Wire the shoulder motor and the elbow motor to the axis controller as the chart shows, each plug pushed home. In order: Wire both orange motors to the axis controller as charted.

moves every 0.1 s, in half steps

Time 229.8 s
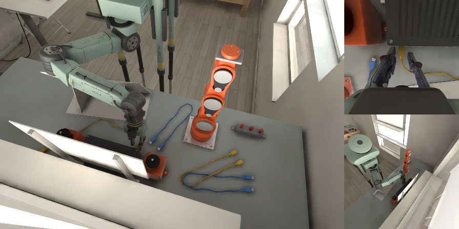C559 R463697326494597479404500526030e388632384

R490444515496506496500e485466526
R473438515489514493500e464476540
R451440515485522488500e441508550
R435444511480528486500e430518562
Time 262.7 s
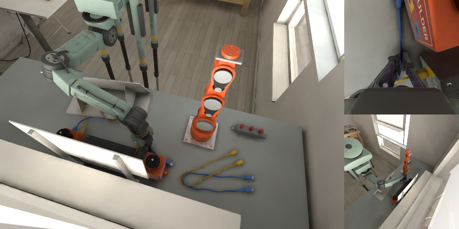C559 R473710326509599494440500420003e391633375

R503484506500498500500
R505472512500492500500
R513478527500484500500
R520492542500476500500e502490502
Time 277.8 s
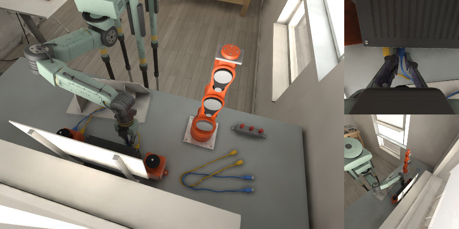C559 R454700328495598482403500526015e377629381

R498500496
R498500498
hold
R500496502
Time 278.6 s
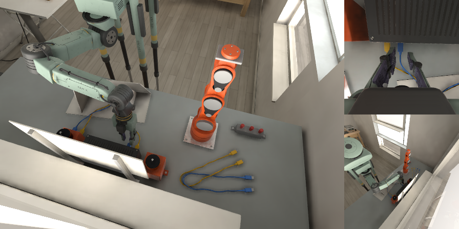C559 R453692330496598479403501525030e373628383

R439444516482482498500e418510543
R419448515478478498500e402506563
R405448514478474502500e405494576
R399446517483472508500e414490583
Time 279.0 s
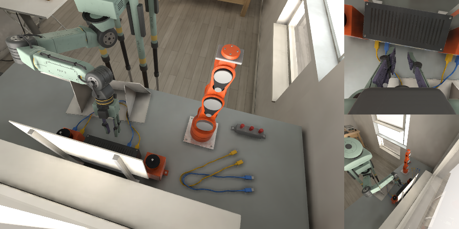C559 R436680334501593463400504508030e354628396

R403448516492474515500e433488575
R403450516498474520500e451484567
R403448516503474524500e460482562
R403448516505474526500e468482558
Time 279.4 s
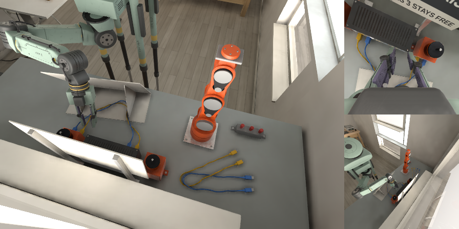C559 R414668338497591459401491487030e341626413

R401450516504474524500e470486559
R397454519502476522500e467494566
R395466519502484516500e461508570
R399480519501490508500e465518566
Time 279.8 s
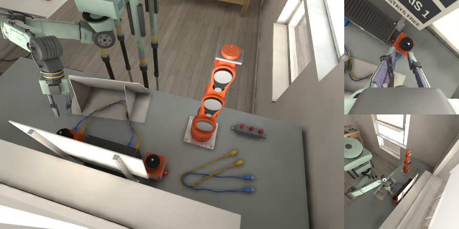C559 R392658343490591459407477471030e334625427

R419492515500496504500e472518555
R443498512
R473500507
hold
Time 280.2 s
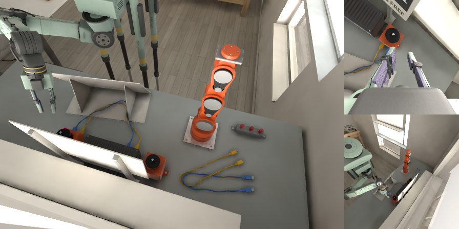C559 R379657345490591459408475469030e329629436

hold
hold
hold
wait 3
B500501500
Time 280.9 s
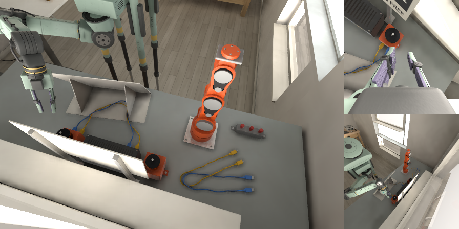C559 R379657345489591459408475469030e330628436

B500504500
B501508500
R502500498 B501513500
B501517501
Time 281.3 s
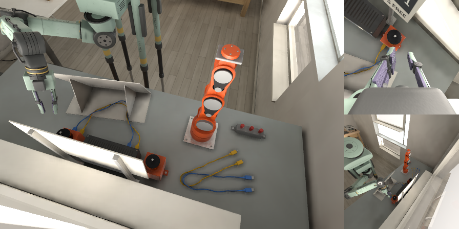C559 R382657344489591459408475469030e333628435

B501520501
B501523501
B502527500
B502530500
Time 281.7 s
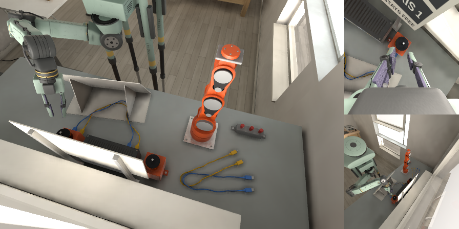C559 R392657341489591459408475469030e342628431

B502533501
B502536501
B502538501
B502539501
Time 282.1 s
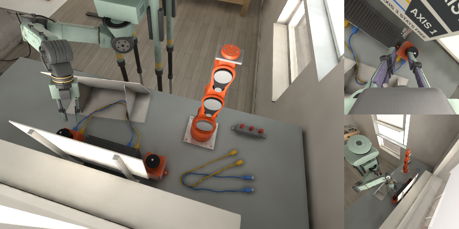C559 R407657335489591459408475468030e357628426

B503541501
B503542501
B503543501
B503543501
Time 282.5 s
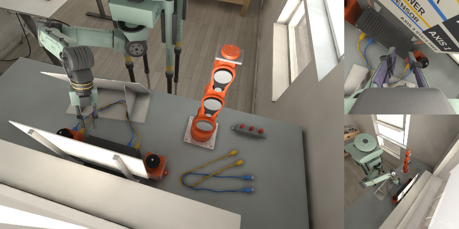C559 R425657329489591459409475468030e375628419

B502543501
B502544501
B503543501
B503541501
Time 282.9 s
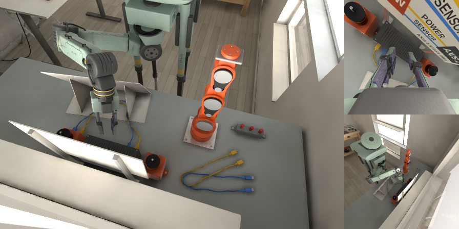C559 R444657322489591459409475468030e393628413

R498502500 B502539501
B502536501
B502534501
B502532501
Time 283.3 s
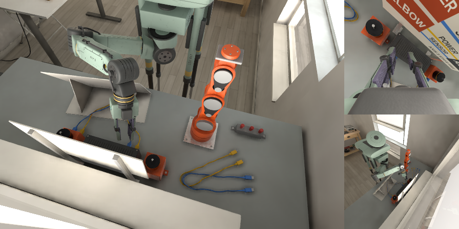C559 R460657317490591459409475468030e409628407

B502530501
B502526500
B501522500
B501518500
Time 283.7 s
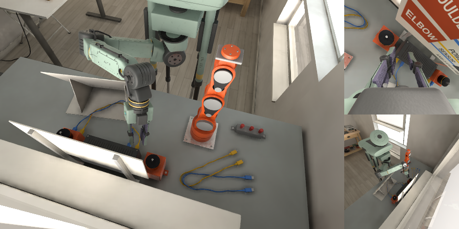C559 R471657313490591459409475468030e420628403

B501515501
B501511501
B500506500
hold
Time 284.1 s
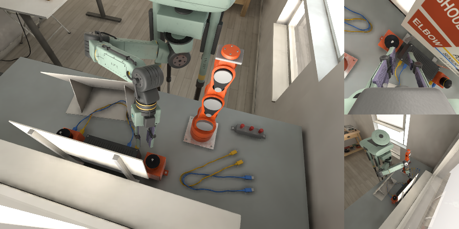C559 R477657311490591459409475467030e425628401

hold
hold
hold
hold
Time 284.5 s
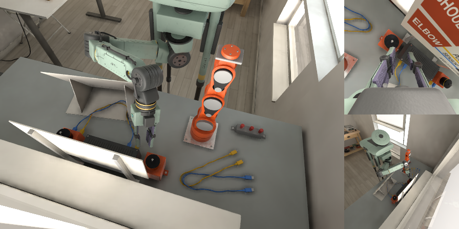C559 R476657312490591459409475467030e425628401

R514492495500498500500
R531486487502494500500
R558496478502488502500
R581512467502484504500e533484434
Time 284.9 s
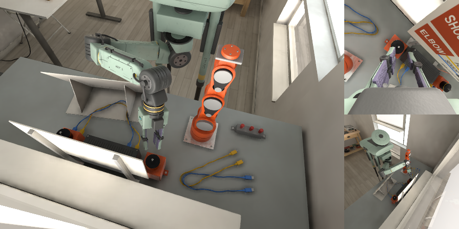C559 R488657307492591460412475460030e430626391

R596520460504482504500e546482421
R606520459505480506500e555484414
R604520459505480508500e561488415
R604518459503480508500
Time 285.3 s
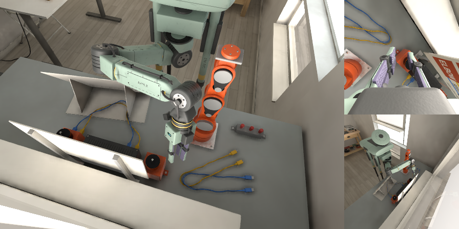C559 R508661298493593463419473448030e440623377

R595518462503482508500e567518415
R591518466503484508500e568522420
R587522469503482506500e566512437
R589522471501478506500e567506447
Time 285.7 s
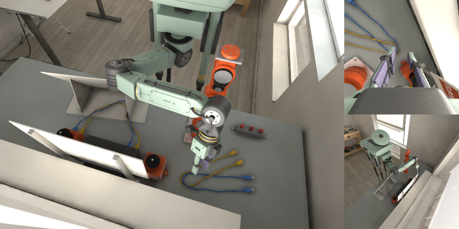C559 R528665291493593465429470436030e455626360

R586526473502476504500e561512453
R582530475504474502500e558516458
R578534478504472500500e550524463
R579538482506468497500e549530465
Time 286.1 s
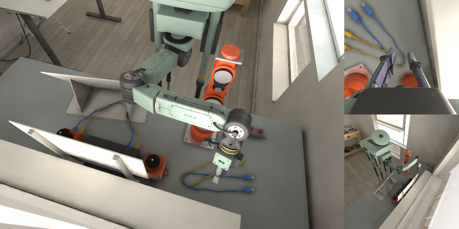C559 R546672285498594467444472422030e468629350

R579542482509462493500e541538470
R577548482511458491500e541548470
R579556484515450488500e545556469
R579560486521444486500e553560470
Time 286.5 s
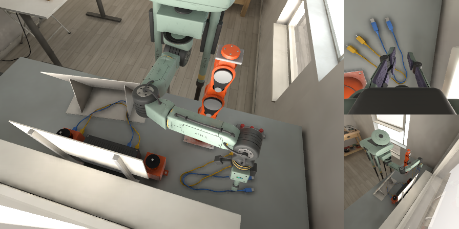C559 R563683281514597480473484405030e478639342

R577562488523444488500e566558473
R571564489521448490500
R550554493515464492500
R528542497508482497500
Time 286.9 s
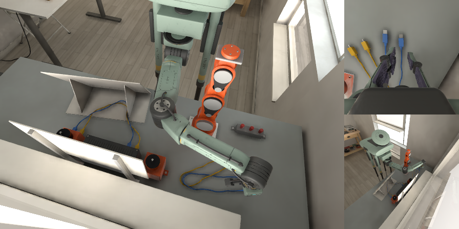C559 R577696279524597501504500400030e493650337

R512522499502494498500
hold
R498500500
hold
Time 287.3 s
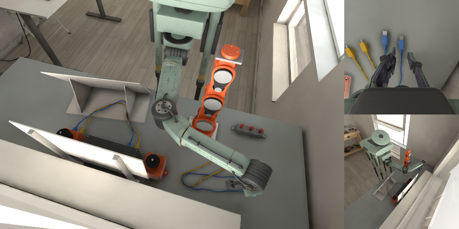C559 R577698279524597501506500400030e495652337

R500502500
R506516499
R512530501
R514540501
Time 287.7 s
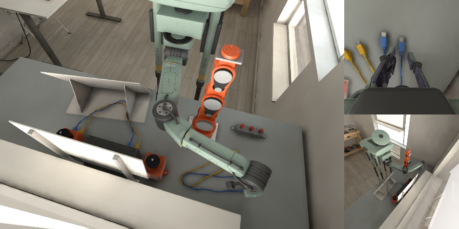C559 R579702279524597501506500400030e496654337

R510540499e510514497
R508534501e504510498
R506524501
R502512500
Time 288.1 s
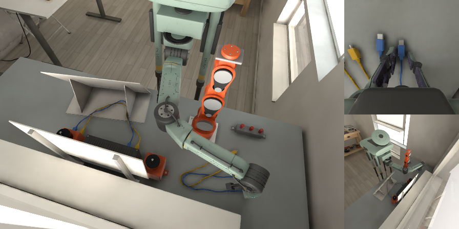C559 R581709279524597501506500400030e497657336

hold
R500500500
R500500500500498500470
hold
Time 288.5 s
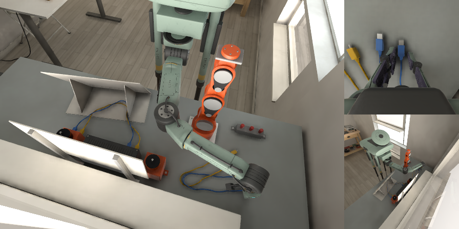C559 R581709279524597501507500400029e497658336

hold
hold
hold
hold
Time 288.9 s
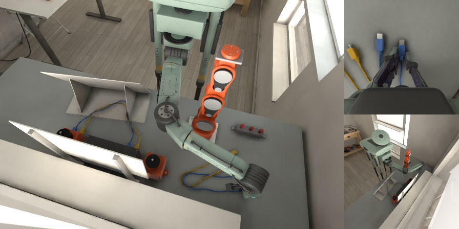C559 R581709279524597501507500400016e497658336

hold
hold
hold
hold
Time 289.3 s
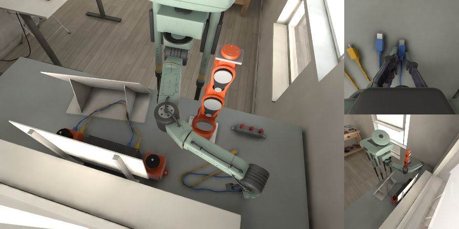C559 R581709279524597501507500400015e497658336

hold
hold
hold
R498500500
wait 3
R496478500
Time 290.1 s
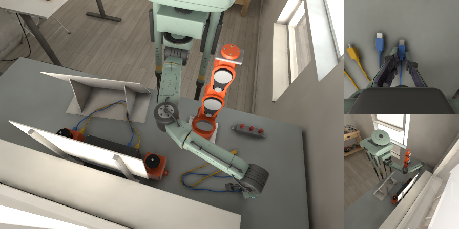C559 R580709279524597501507500400015e497658336

R492454501500502500500
R478438504500504500500
R471438509500506500500e470464505
R479460506e478474504
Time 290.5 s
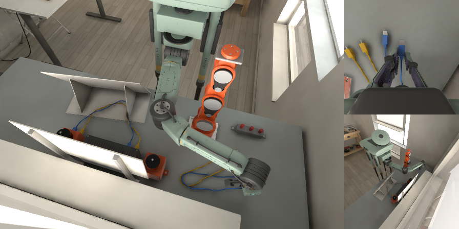C559 R576697280525597500503499400015e492652337

hold
hold
hold
hold
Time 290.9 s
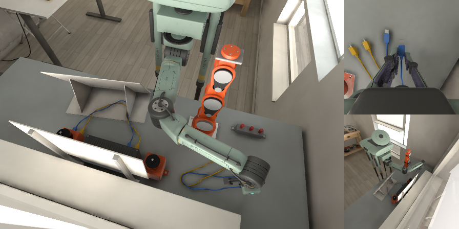C559 R576696281524597501503500400015e492651337

R464494518496514500500
R435490533494524501500
R450490523498516498500
R483496508
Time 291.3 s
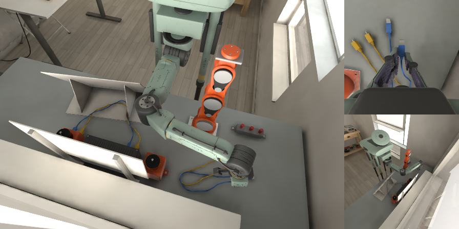C559 R566694285525597495492496400015e479651340

hold
hold
hold
hold
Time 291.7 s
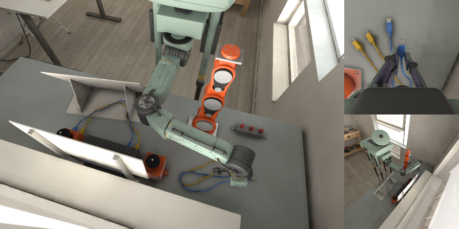C559 R566694285524597496492497400015e479651340

Re498476502
Re495452507
Re499438508
Re499434512
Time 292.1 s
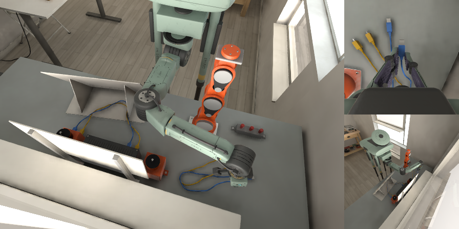C559 R566694285524597495492497400015e479642342

R500500500e507436511
Re511436513
Re514438515
Re513450513
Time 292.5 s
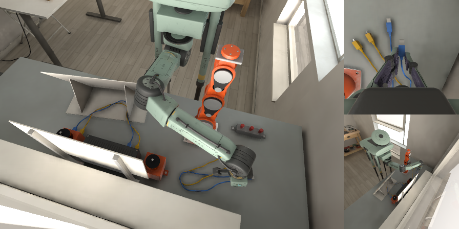C559 R566694285524597495492497400015e481628344

hold
hold
hold
R485492506498504500500e481500506
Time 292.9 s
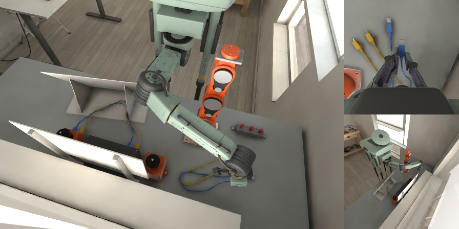C559 R566694285524597496492497400015e482625345

R465484514496510500500e455502515
R440486524494518499500e424514524
R421492532494524499500e405524534
R411496537492528501500e404516544
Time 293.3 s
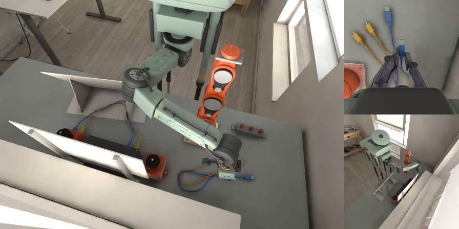C559 R554692290524596488479493402015e467627351

R413498537494526501500e411514550
R415498537494526501500e421504555
R416500539494528501500e430490562
R414500543496528500500e432500563
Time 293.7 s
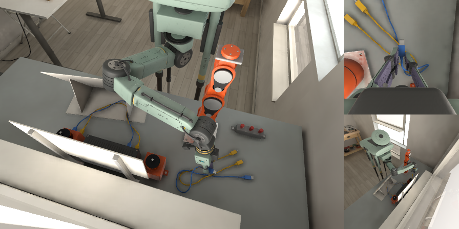C559 R536691299520595477459487410015e449628364

R416500545498528500500e432516563
R412500547498532500500
R415500549498532500500
R413500551498534500500
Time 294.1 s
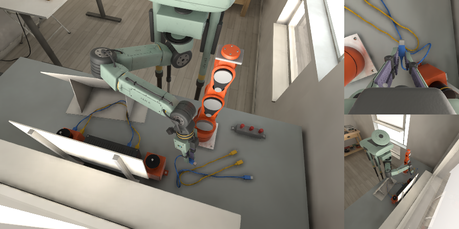C559 R517691310514595471440485422015e435629380

R413500551500534500500e457484589
R414500547502534500500e463484588
R412500545502536500500e469490588
R414500543504536498500e473496587
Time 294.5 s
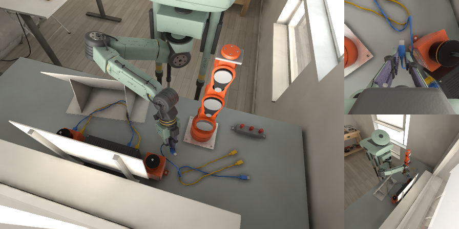C559 R498691321507594467421485441015e426627400

R410500542504538498500e477500587
R411500537504538496500e484502582
R409502536506540495500e488500582
R407502534506540495500e492502579
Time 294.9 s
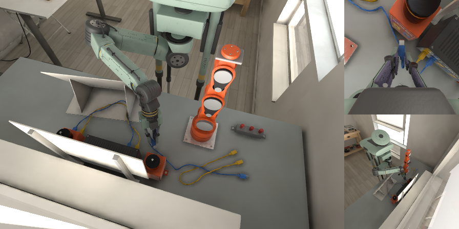C559 R478691330500595469406489466015e422627420

R407502532506540495500e496504573
R407502532506540495500e499504568
R409502530503540494500e504502562
R408502528503540494500e506502556
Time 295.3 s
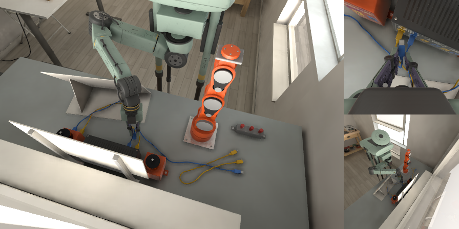C559 R458691337496596472400495496015e422629436

R406504526503540494500e505506550
R413516517503538494500e502512534
R427526510504532496500e500510518
R456520505502518498500
